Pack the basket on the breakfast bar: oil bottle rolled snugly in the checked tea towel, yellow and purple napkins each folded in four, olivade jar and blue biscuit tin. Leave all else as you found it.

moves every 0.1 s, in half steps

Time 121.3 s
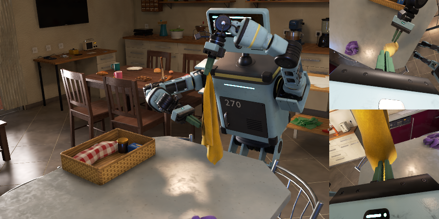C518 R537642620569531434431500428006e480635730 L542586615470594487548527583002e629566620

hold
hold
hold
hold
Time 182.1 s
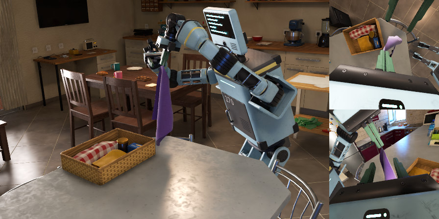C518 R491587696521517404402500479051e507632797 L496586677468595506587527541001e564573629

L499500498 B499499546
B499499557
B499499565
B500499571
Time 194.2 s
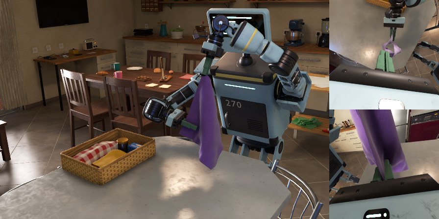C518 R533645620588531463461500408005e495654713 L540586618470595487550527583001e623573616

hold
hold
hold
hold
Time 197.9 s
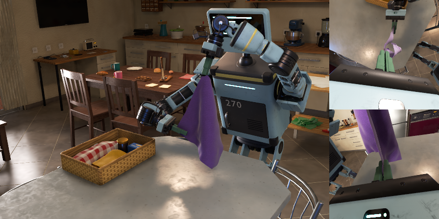C518 R522653625588531463461500408002e493657718 L540586618470595487550527583001e623573616

hold
hold
hold
hold
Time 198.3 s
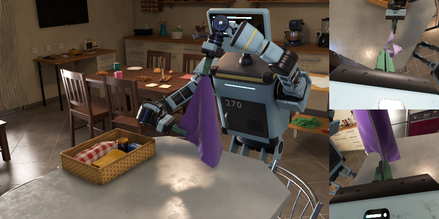C518 R522653625588531463461500408002e493657718 L540586618470595487550527583001e623573616

hold
hold
hold
hold
R497476518505510523500 L523516493506506511500
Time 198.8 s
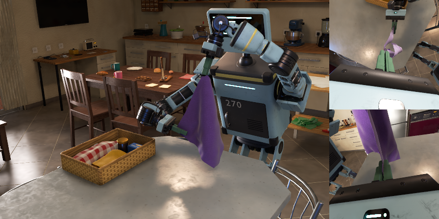C518 R522653625587532463460500408002e493657718 L541586618469594488550527582001e623573616

R496450535509518548500 L545530484509514522500
R498436540509522556500e450424547 L560534479511516528500
R498438540510522553500e460416533 L562536483513516527500
R490438543512522553500 L558536484512516526500
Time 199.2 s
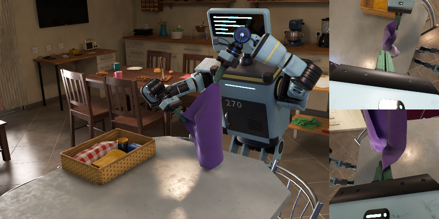C518 R521640634559566454448488416002e484643727 L553594614450587500554531579001e642585600

R488436543512520553500 L553534483512516526500
R490436543511520555500 L555536483512514526500
R490434543511522555500 L557534482512516526500
R491432545511522555500 L557532482512516526500e594570487
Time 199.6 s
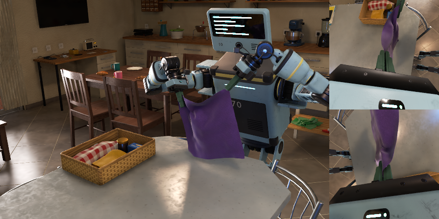C518 R519626644520587454442472423002e481624728 L565601610435574514556535575001e662601592

R490434543512520551500 L553532483512514524500e591564497
R493450532509514537500e509428489 L538522488508510518500e566544502
R497472518505508522500e506450500 L521512493503506510500
R496490508 L506504498501504504500
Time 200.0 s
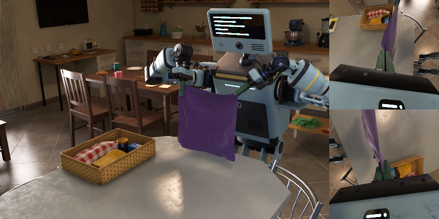C518 R518617650494591458443462427002e483608726 L572605607428566522557538573001e677611592

hold
hold
R502498499500500500500
R502498499 L502500499
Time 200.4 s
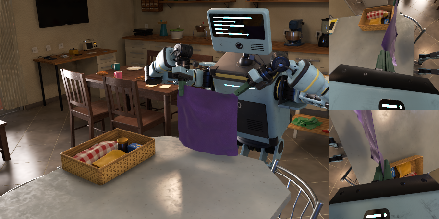C518 R518617650494591458443462427002e483608726 L572606607428565523557538573001e677611592

hold
hold
hold
hold
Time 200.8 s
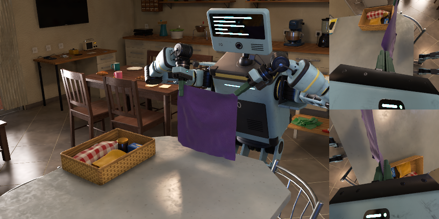C518 R518617650494591458443462427002e483608726 L572606607428565523557538573001e677611592

hold
hold
hold
hold
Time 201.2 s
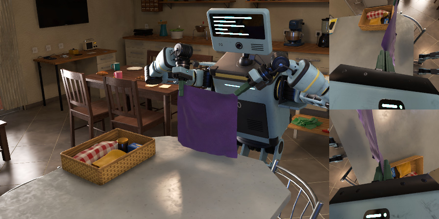C518 R518617650494591458443462427002e483608726 L572606607428565523557538573001e677611592

hold
hold
hold
hold
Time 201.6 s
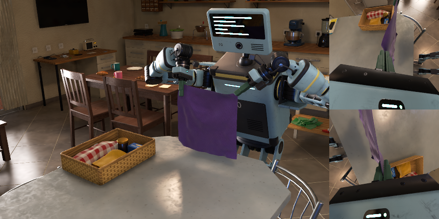C518 R518617650494591458443462427002e483608726 L572606607428565523557538573001e677611592

hold
hold
hold
hold
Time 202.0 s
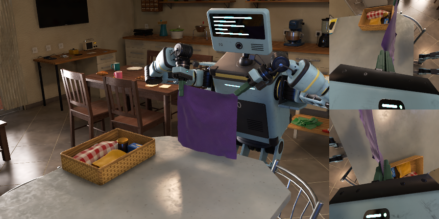C518 R518617650494591458443462427002e483608726 L572606607428565523557538573001e677611592

hold
hold
hold
R502546506505500496500 L503548503505500496500
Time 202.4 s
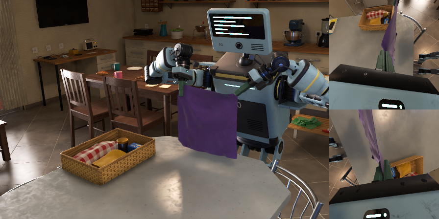C518 R518617650494591458443463427002e483608726 L572606608428565523557537573001e677611592

R501590504508500493500 L503590501508500493500
R484588482506500494500 L485588480506500494500
R466560458 L467558456504500499500
R455540443500500500500 L454538441e466514492
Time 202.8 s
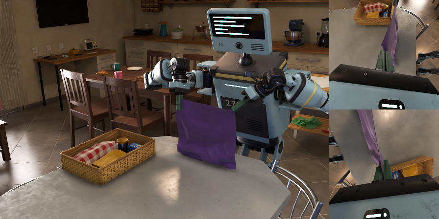C518 R513634645497593462442468425002e481617726 L568623602430567526558532575001e678619592

R450528436499500503500 L450528434498500501500e455506491
R449530432497500503500 L447528433496500501500e451510492
R447542433495500504500 L447540433495498504500e452518494
R451560438495500504500 L450560436495498504500e461528497
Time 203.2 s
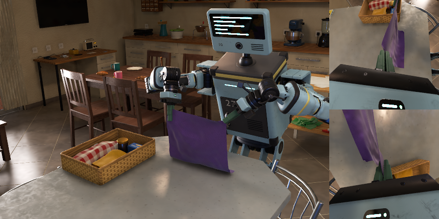C518 R502642630496592461442466426002e483621720 L557631588429566525558535574001e667621590

R454574441494500506500 L454574439495498504500e464532499
R457584444494500506500 L457584442495498504500e465536501
R458588446493500504500 L457586444494500506500e463540503
R458588446493500504500 L457586444494500506500e459540504
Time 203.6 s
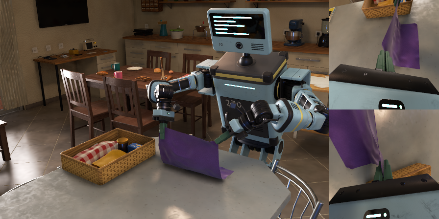C518 R493660618493590457443461427002e486629716 L547649575427565523557539572001e659629590

R461584449493500504500 L460586447495498504500e458538505
R474560464495500504500 L473562462496498501500
R485530480 L485532480496498501500
R495510491 L494510494
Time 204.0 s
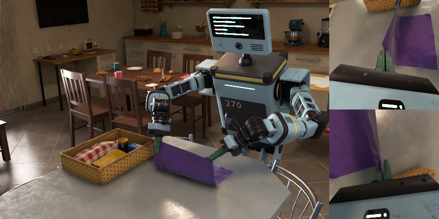C518 R487671611491589455444458428002e488635712 L542661569426564520556542571001e652635591

L499504498
hold
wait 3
L500498500
hold
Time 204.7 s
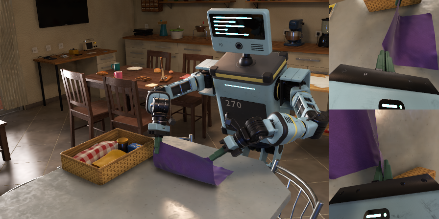C518 R487672611491589455444458428002e489635712 L542661568426564520556542571001e651635591

L498498501
hold
hold
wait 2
R506504506497500503500 L526514530495500506500
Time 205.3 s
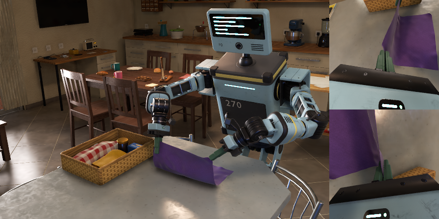C518 R487672611491589455444458428002e489635712 L542660569426564520556542571001e651635591

R516510516494500506500 L552526559490500509500
R530518530490500507500 L565534574488500508500
R542524541485500511500e481520554 L561534575488500508500e596510512
R542534546480500515500 L556544572490500507500e587506517
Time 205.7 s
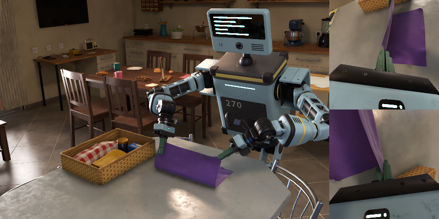C518 R493675617485584448447449432002e485639720 L554667583422561514553551568001e672639593

R538536542476500516500 L553550569491500505500
R531530532481498514500 L553558567492500502500
R519524521485498511500 L548560560492498502500
R517530522485500511500 L538560549491496499500
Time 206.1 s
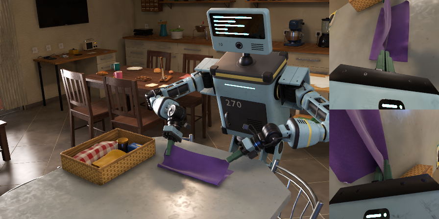C518 R500682624477574436454434440002e484645731 L565678597420559509550558565001e686642597

R522542529483500514500 L527560538491492492500
R518536524487500511500 L519556526489490487500
R513524515493500504515 L514550517489488487515
R506512506498500501514 L507530508493492492500
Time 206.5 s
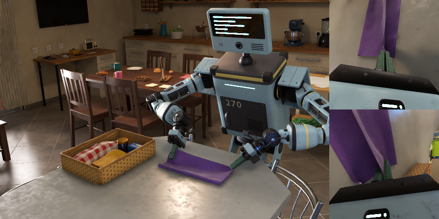C518 R503689629472566430459426447007e485652737 L570690603424565499550559564008e689646599

R507502510500500500511 L509506508497498499510
R525482538504500499500 L525478519504504505500
R544464566510500493500 L542456533509510510500
R541446569522502483500 L539440523517512507500
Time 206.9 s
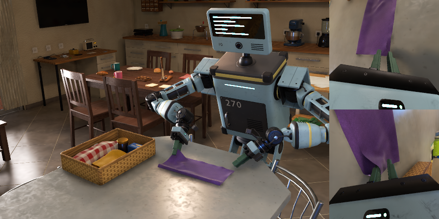C518 R509686637474568432457429445018e484650740 L575687607423563502550558564018e695643601

R526436555532502475506e480440496 L525432505525508500500
R513438527536512468500 L514430483532492490500
R509446501537526465507 L512434471535474478506
R515460483528538470500 L513446467532458475500e486466488
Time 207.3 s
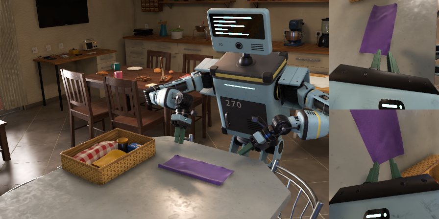C518 R513673644485587453438455436031e481640734 L579672605426567512548539578018e698635600

R520478471518546478510 L512462465526446475508
R522490462513554481500 L510472465521444474500
R524496457513560481510 L508474466519446475503
R525498454511564482500 L509476463519446475500
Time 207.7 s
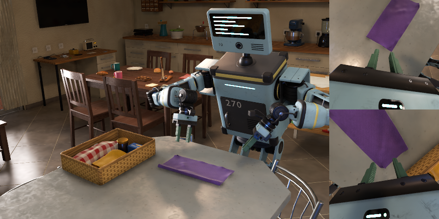C518 R518670636485594470411474462051e487639717 L582665597439579497518518597029e693630597

R527498454512564484510e542492422 L512478465519444475504
R528496456512564484500e540480429 L511476469517444476500
R529496457511564482510e540472435 L511474469517446476503
R530498455511564482500e542468441 L512476471519446475500
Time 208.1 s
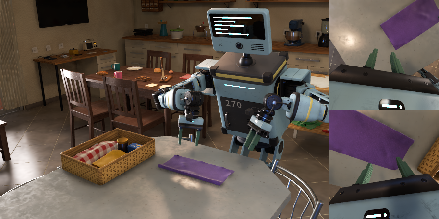C518 R524670627487598485401488507071e496635701 L584660590458590486478505597036e683627593

R529496453509564482510e543468444 L512476471519446475503
R530498455510564484500e548478445 L514476471517446476500
R530498457512562484500 L512476473518448478500
R523496468508544487503 L509480482514460483500
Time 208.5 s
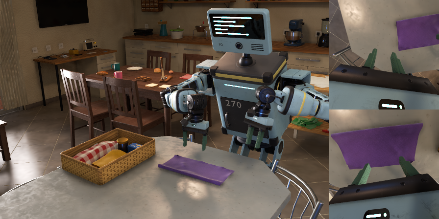C518 R530669617496600498414498552081e507631689 L587654584481597487442499581039e672622591

R512498479504526492500 L505488490507478489500
R504500492 L503496497503490495500
L500500500
R500500500498500501500
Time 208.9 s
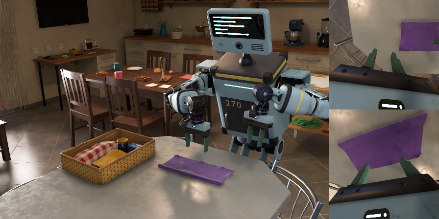C518 R532668614500600501421499561084e510630686 L588653583487599489433500574039e669621590

hold
hold
hold
hold
R496542493500498500500
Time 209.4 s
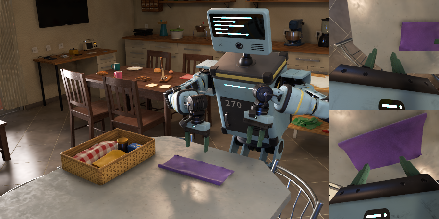C518 R532669614500600500421500561084e510630686 L588653582487599489433500574039e669621590

R493586485500494500500
R491602484500492500500
R493590485500494500500
R496570493
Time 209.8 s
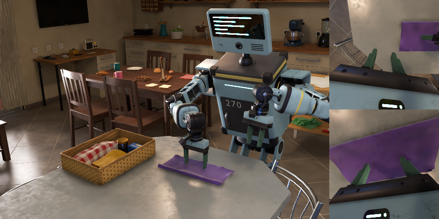C518 R530690611500600501418499558084e513639685 L588653582487599489433500574039e669621590

R499544496
R499520498
hold
hold
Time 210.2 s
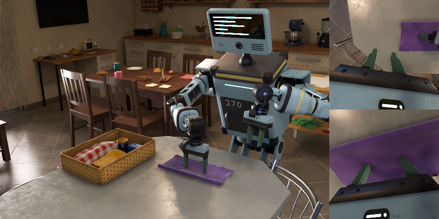C518 R530693610500600500418500558084e514642686 L588653583487599489433500574039e669621591

hold
R501504502501500502490
R501504504501500502490
R499504504503500501490
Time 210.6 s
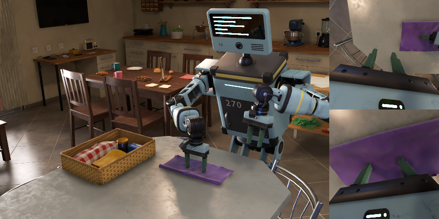C518 R530693610500600499418500558074e514642686 L588653582487599489433500574039e669621590

R499504504502500499490
R501504504500500500490e496494501
R501504504501500502490
R501504504503500501490
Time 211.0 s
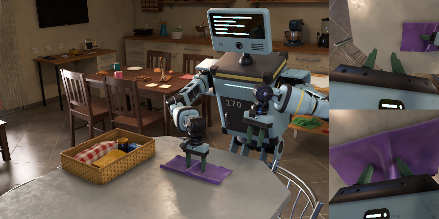C518 R531693611500600499418500558064e513641686 L588653583487599489433500574039e670620591

R501504504502500499490
R501504504500500500490
hold
R502504506503500501490
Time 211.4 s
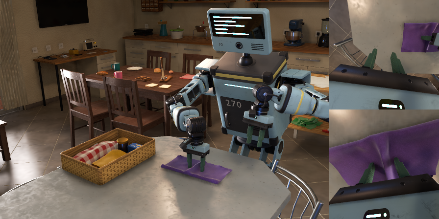C518 R531693611500600499418501558053e513641686 L588653583487599489433500574039e670620591

R502504506503500501490
R501504504502500499490
R499504504500500500490
R499504503500500500490
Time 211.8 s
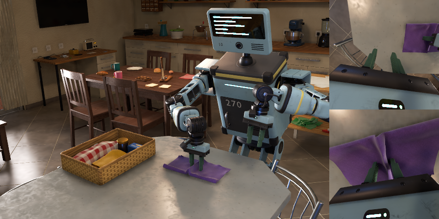C518 R531693612500600499418501558034e513642687 L588653582487599489433500574039e670620591

R499504503501500502490
R499504503503500501490
R498504501502500499490
R498504501500500500490
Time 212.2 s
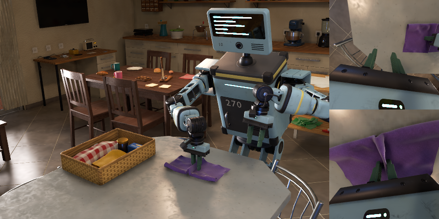C518 R531693612500600500418500558015e513642687 L588653582487599489433500574039e670620591

R498504501500500500492
R500504500500500500493
R500504500
hold
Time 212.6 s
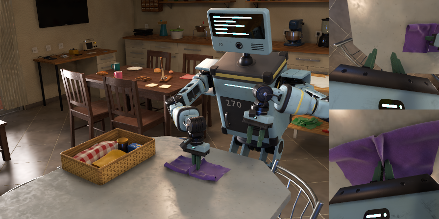C518 R531693612500600500418500557007e512642687 L588653583487599489433500574039e669620591

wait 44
R500500500
R500480500
R500460500500500500495
R500464500
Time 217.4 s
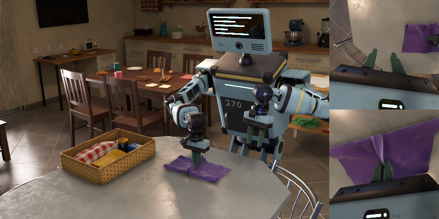C518 R531688612500600500418500557002e512640687 L588653582487599489433500574039e670620591

hold
hold
hold
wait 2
R491456499498510501500
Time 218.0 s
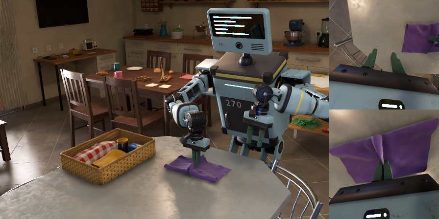C518 R531687612500600500418500557002e512639687 L588653582487599489433500574039e670620591

R480412498494522500500 L500500500
R477392499491524499500
R475398500491524499500e478450509
R474396498491524499500e483446507
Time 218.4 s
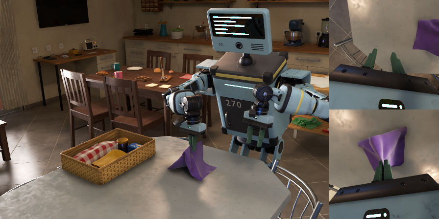C518 R527666612500600494429504570002e508630688 L588653583487599489433500574039e669621591

R472396498491526499500e487448511
R463402501489530497500
R449414504487534498500
R427430506485538498500
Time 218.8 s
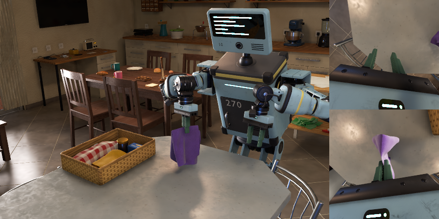C518 R518645612499599485446512583002e504620691 L588653582487599489433500574039e670620591

R411448509483542499500
R399472513482542497500
R393488515482542497500
R392500515483542499500e462504546
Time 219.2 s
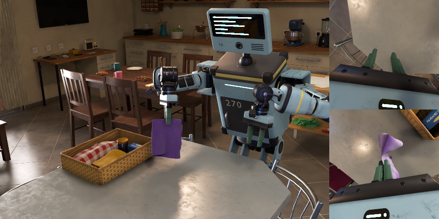C518 R497638615495596474475524594002e496618699 L588653582487599489433500574039e670620591

R392502515485542498500
R392502515485542498500
R392502515483542499500
R392504515483542499500
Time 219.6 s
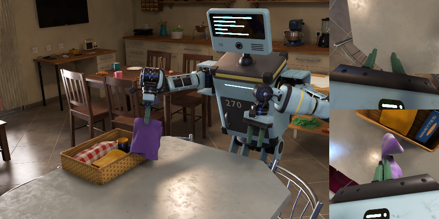C518 R474638618487593465506536593002e490619707 L588653582487599489433500574039e669621590

R392502517483542499500
R392502517483542499500
R392500517483542499500e492494515
R390500518483542499500e496490508
